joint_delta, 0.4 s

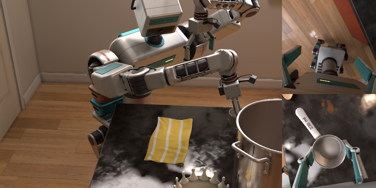R joints 135 9 -83 55 -118 112 -36, 779 -45 67, 19 20 -96, 74 -67 0, 76. L joints 159 24 -76 107 -93 131 -135, 410 88 173, 0 0 -100, 0 -100 0, 144. Torso joints 108. Camera 1750 -1267 1072, -69 52 -50, 62 79 -3

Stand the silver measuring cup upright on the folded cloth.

R492688528736495536534498 L503499501499500502499500
